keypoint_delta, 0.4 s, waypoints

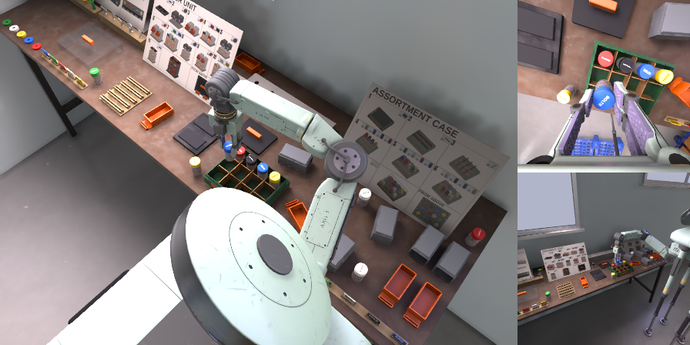R -87 995 762, 1 100 -1, 90 -1 -44, 32. Base. Camera 1143, 0 83 56, 100 0 0

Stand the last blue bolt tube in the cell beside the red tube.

R495511504504499500493500505 B500500500
